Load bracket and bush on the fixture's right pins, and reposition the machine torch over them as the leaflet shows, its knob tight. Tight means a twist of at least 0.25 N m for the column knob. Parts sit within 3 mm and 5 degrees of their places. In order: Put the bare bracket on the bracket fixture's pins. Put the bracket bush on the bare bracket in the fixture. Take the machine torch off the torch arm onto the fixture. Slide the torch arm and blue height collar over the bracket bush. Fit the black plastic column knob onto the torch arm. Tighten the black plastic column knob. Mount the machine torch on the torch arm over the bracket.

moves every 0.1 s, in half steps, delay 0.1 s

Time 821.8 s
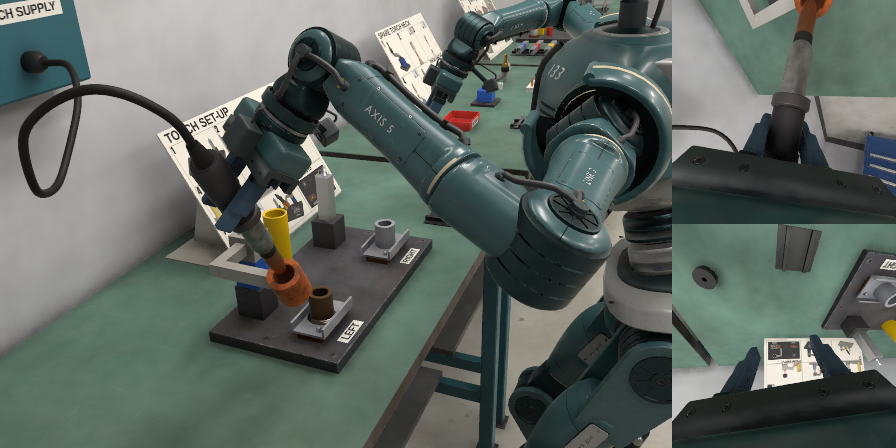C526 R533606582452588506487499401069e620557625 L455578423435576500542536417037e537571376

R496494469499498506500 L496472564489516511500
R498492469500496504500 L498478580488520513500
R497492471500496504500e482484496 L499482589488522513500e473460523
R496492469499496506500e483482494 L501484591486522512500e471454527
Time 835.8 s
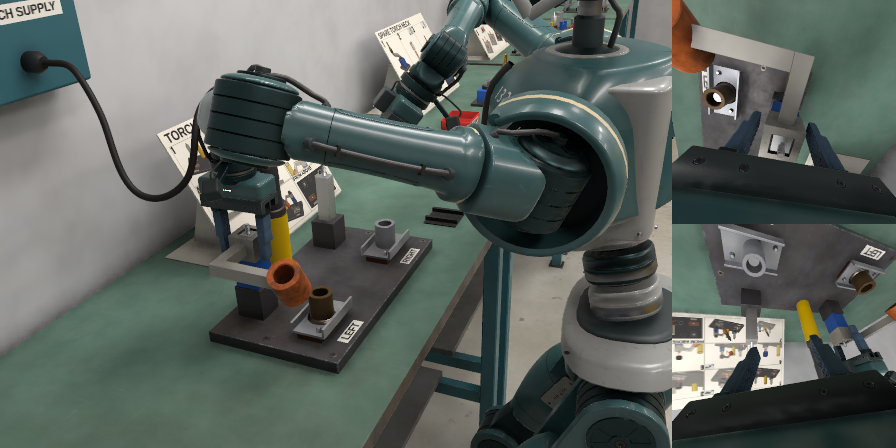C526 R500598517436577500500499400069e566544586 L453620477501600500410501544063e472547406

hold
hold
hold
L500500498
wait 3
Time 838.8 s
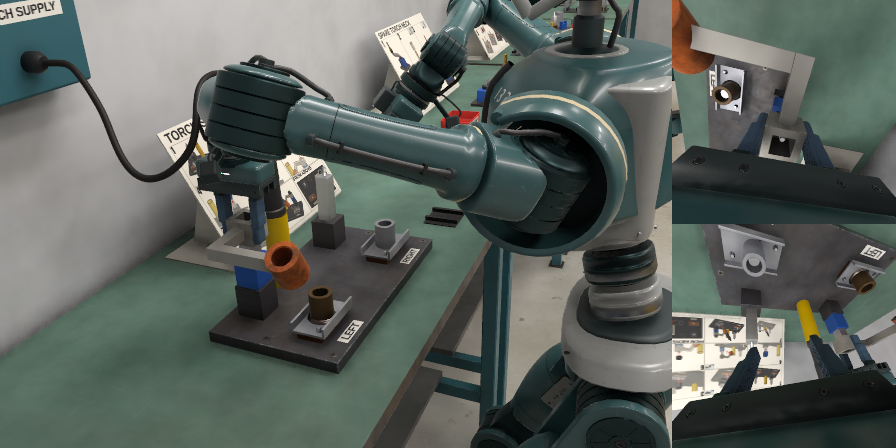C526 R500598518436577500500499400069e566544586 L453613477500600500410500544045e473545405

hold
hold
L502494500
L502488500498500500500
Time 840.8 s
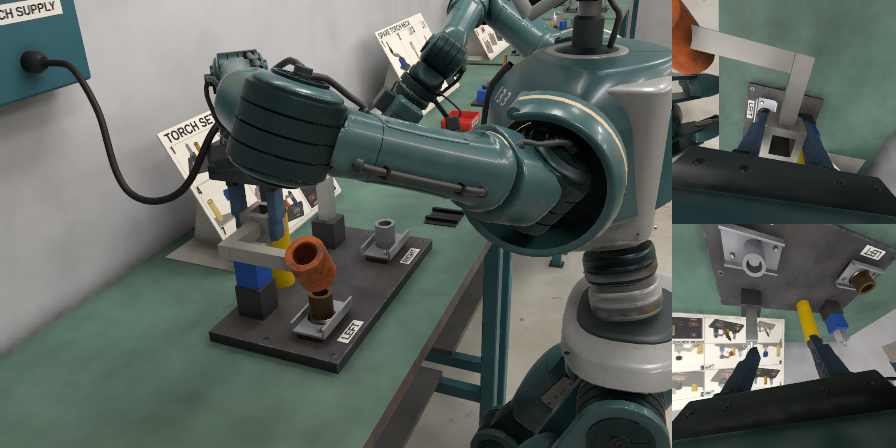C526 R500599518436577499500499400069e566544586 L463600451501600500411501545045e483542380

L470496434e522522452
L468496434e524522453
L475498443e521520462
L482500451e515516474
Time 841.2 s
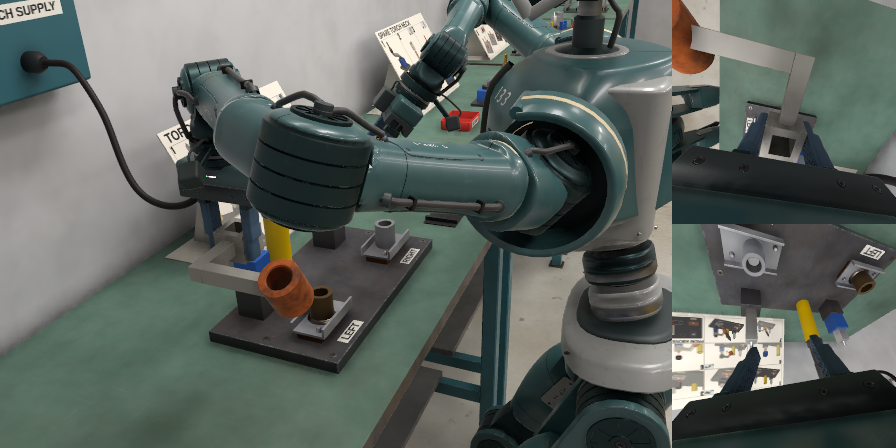C526 R500598517436577500500499400069e566544586 L456600437501600501410501544045e488547369

L486498466e513510479
L490496479
L497496492
hold
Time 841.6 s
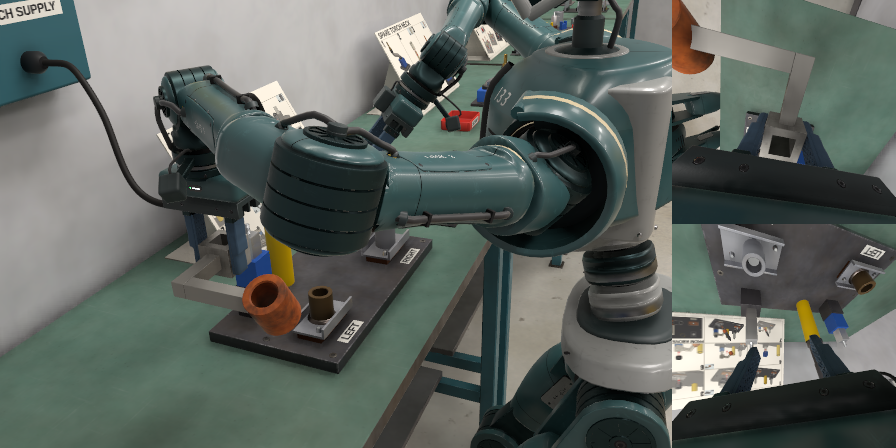C526 R500598517436577500500499400069e566544586 L453600430501600500410501544045e490550365

hold
hold
hold
hold
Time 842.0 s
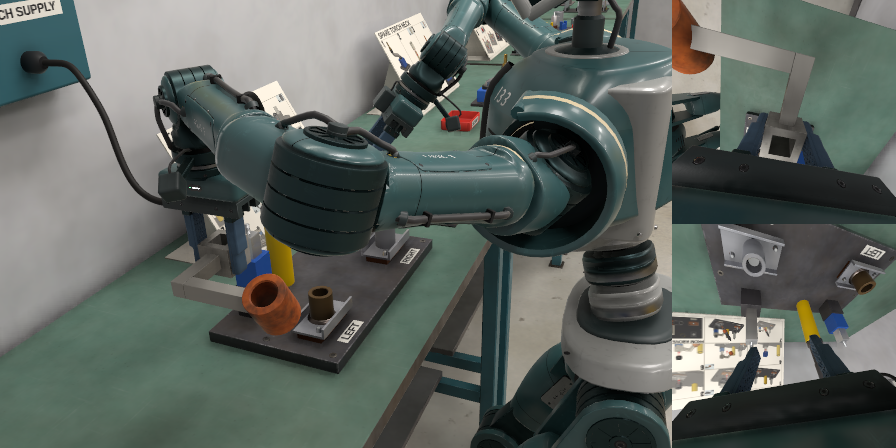C526 R500598517436577500500499400069e566544586 L453600430501600500410501544045e490550365

hold
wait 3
R497502492500502500500
R490504479500506502500
R482506464500510502500
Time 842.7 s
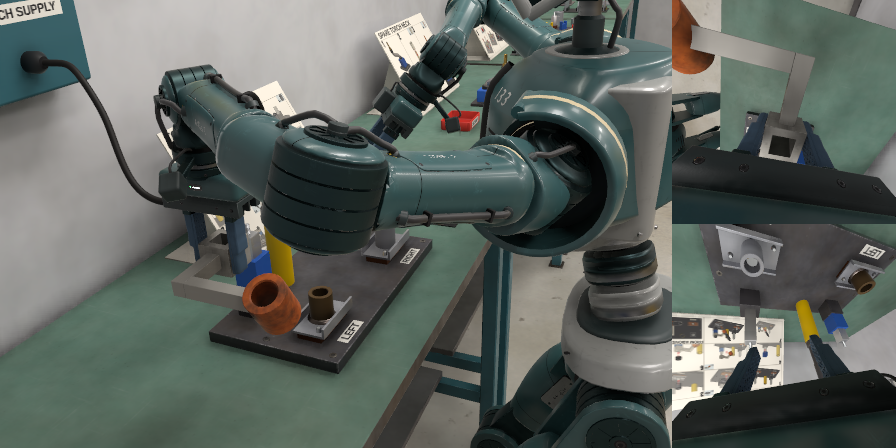C526 R499599516436577500499499400069e565544585 L453600431501600500410501544045e490550365

R476508449502514502500
R471512436502518504500
R466516427500520504500
R462516427500520504500
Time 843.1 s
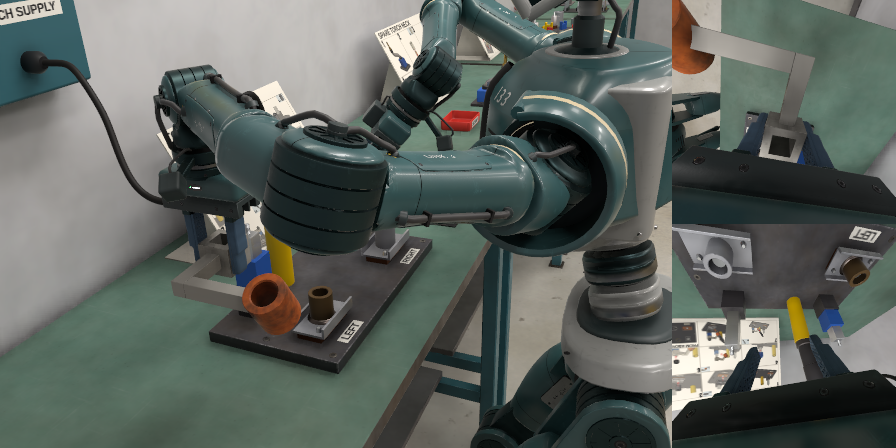C526 R493602502434575510485500401069e543540568 L453600430501600500410501544045e490550365

R461514425502522504500e422494394
R458514428502520504500
R456518434502518504500
R450524444500518504500
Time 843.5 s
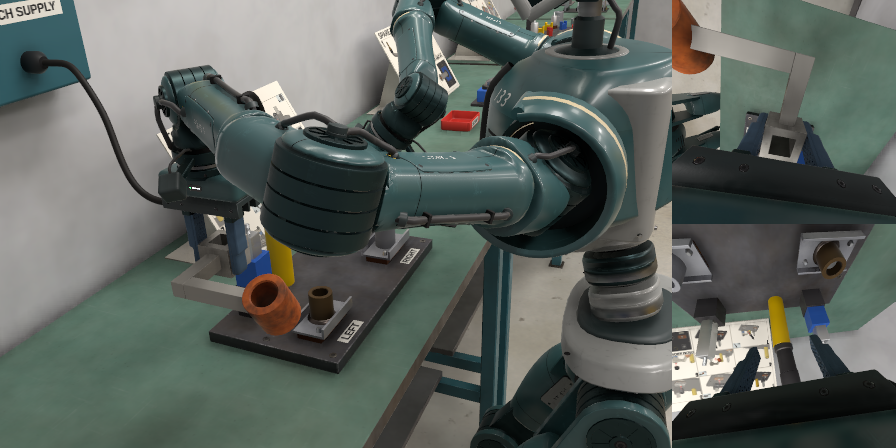C526 R484604488435573520471500404069e531540551 L453600430501600500410501544045e490550365

R443530453500516504500
R438534462500512504500
R433538472500510502500
R438534478500508502500
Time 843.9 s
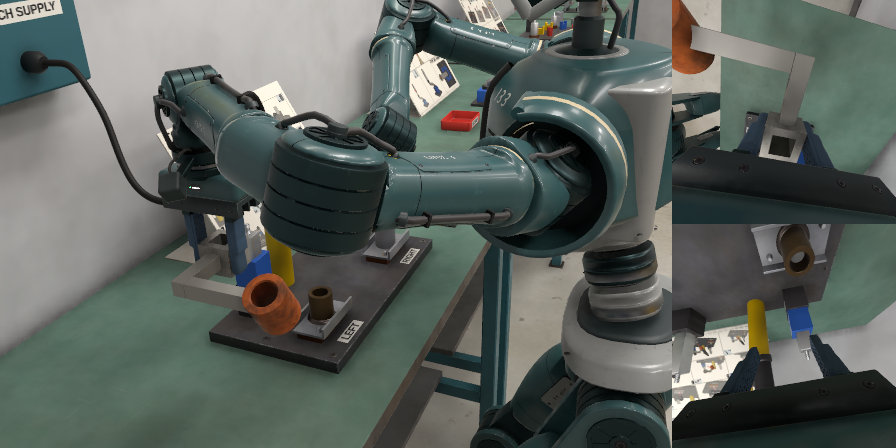C526 R469613478436572528459500409069e521548532 L453600430501600500410501544045e490550365

R448528484502508502500
R461522489
R474516495500502502500
R488506499
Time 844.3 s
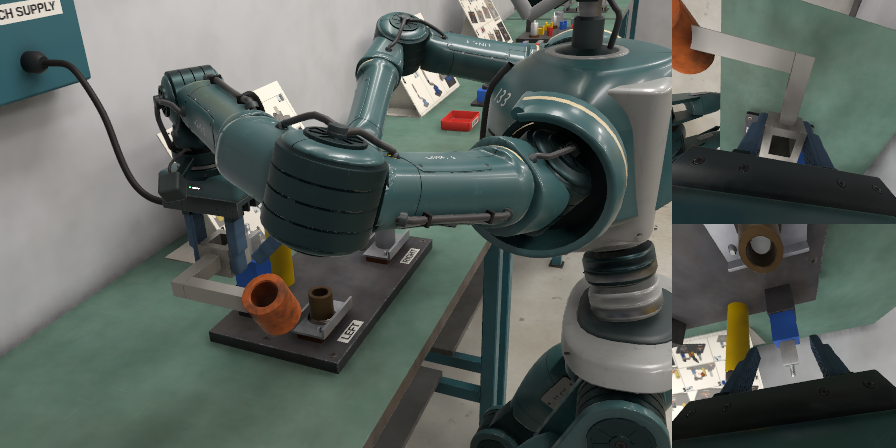C526 R461617475437571532455500411069e519552525 L453600430501600500410501544045e490550365

R496502500
hold
hold
R498502504500500500497
R493508505500500500496
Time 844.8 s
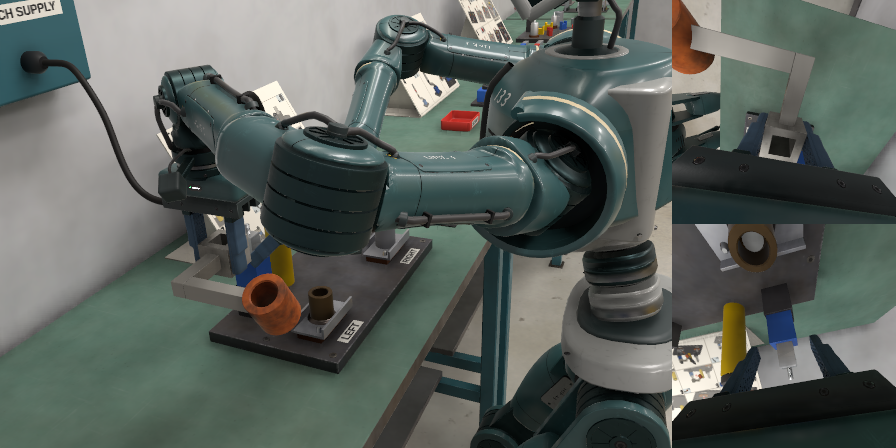C526 R460618475436570532455499411069e518553525 L453600431501600500410501544045e490550365

R489514505
R485516506
R481520508
R478526511500500498495
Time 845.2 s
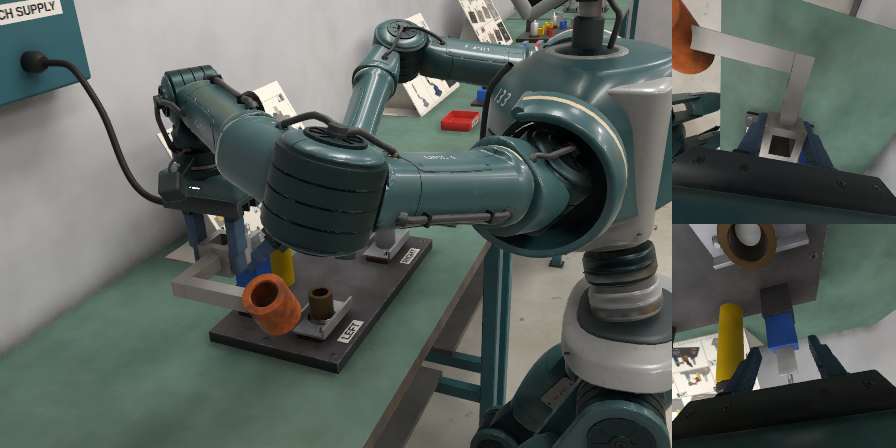C526 R456622477437570532455499411065e518556525 L453600430501600500410501544045e490550365

R476528511
R476526511
R479522510
R483518510
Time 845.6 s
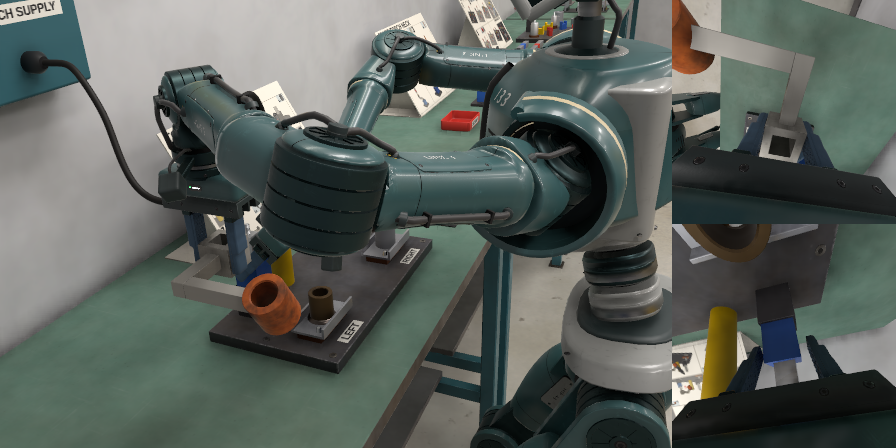C526 R452627479437571532455500411060e517559524 L453600431501600500410501544045e490550365

R487514507
R491510505498500500497
hold
hold
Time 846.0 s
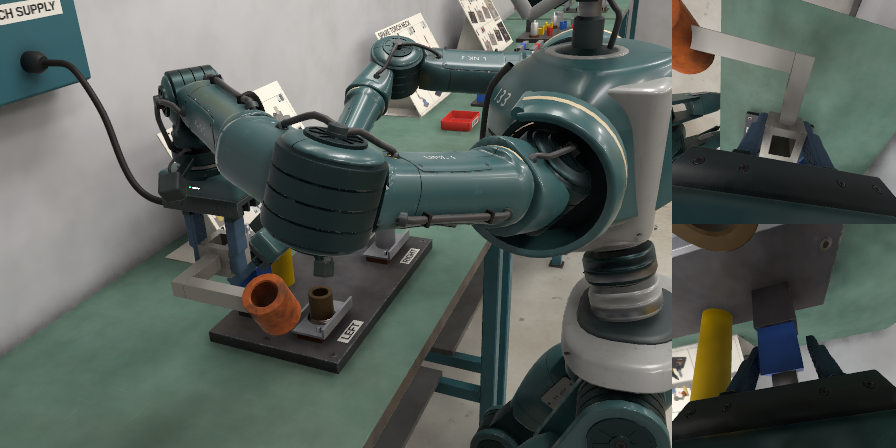C526 R449630480437571531455500411057e517562525 L453600431501600500410501544045e490550365

hold
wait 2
R500500500500500500460
R500500500500500500460
R500500500500500500460
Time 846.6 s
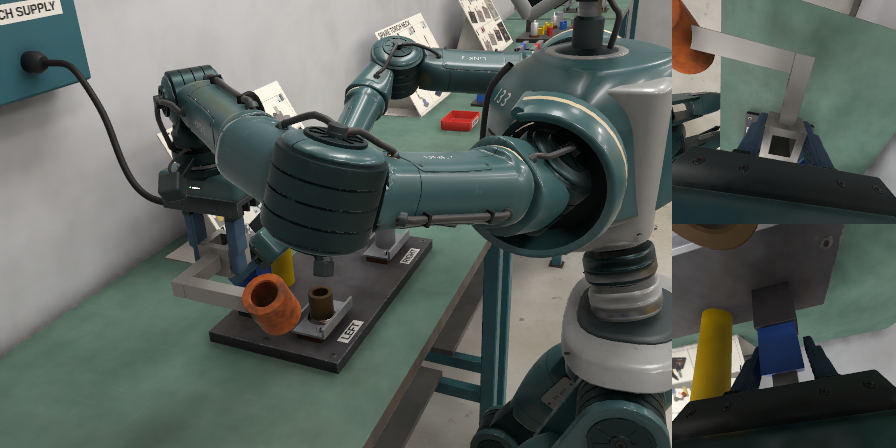C526 R449630480437571531455499411049e517562525 L453600431501600500410501544045e490550365

R500500500500500500460
R500500500500500500490
R500500500500500500490
R500500500500500500490
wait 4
R500494500
R502488500
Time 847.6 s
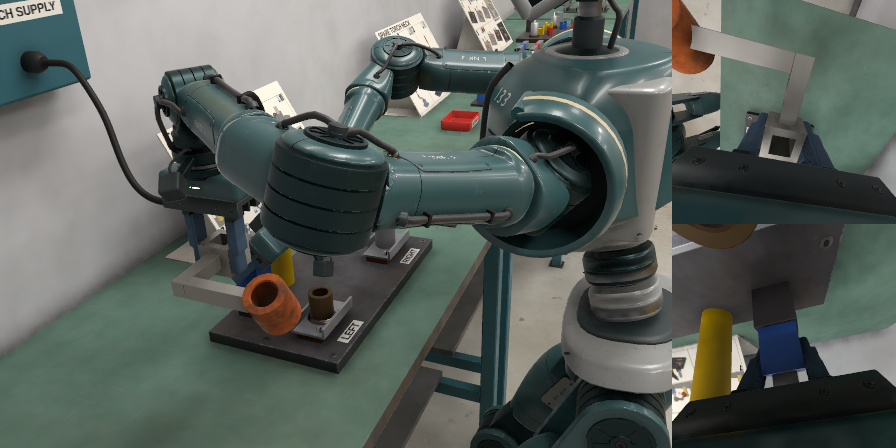C526 R449630481437571531455499411042e517562525 L453600431501600500410501544045e490550365

R502476502
R502468502
R502462500
R500456500
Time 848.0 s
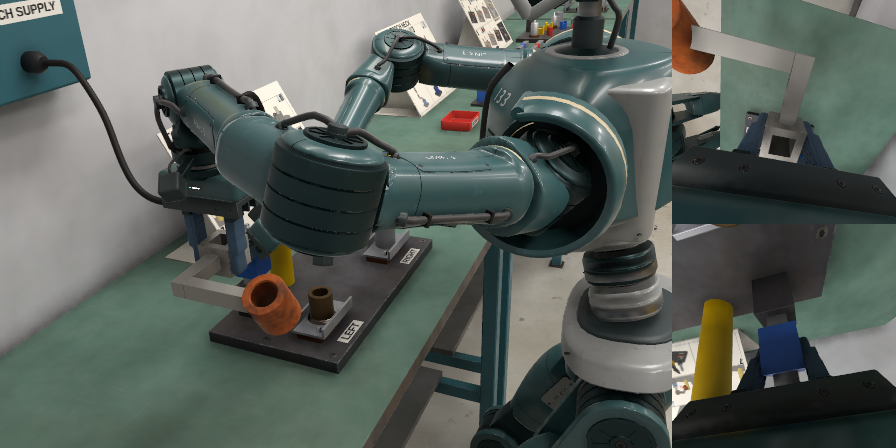C526 R449623481437571531455500411042e517558526 L453600430501600500410501544045e490550365

R500454500
R500456500
R500456500
R500456500
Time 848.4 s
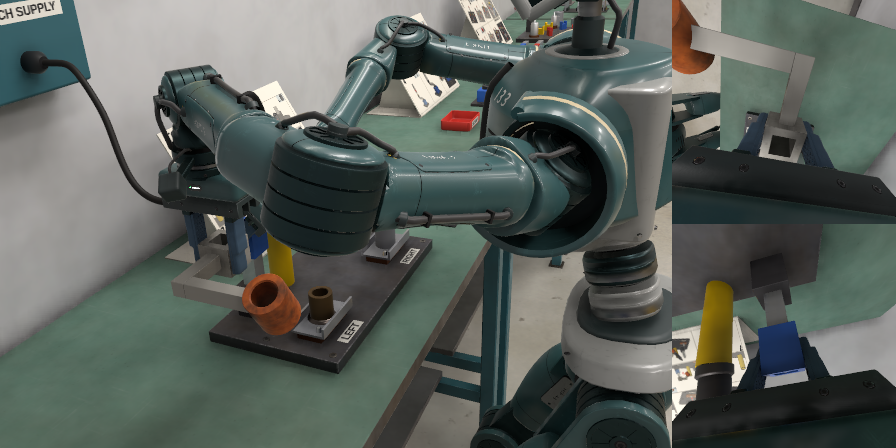C526 R449614481437571531455499411042e519553527 L453600431501600500410501544045e490550365

R502454500
R502454500
R502456500
R504458498
